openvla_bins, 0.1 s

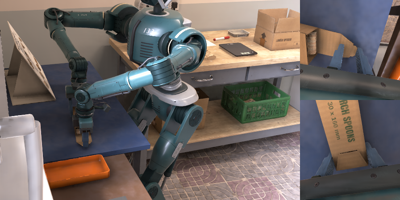R -297 57 1786, 0 98 21, -97 5 -24, 61. L -247 158 1603, -7 87 48, 23 48 -85, 27. Base. Camera 888, 6 -89 -44

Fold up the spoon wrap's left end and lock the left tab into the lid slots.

128 128 128 128 128 128 124 128 128 128 117 129 125 54 128 128 128
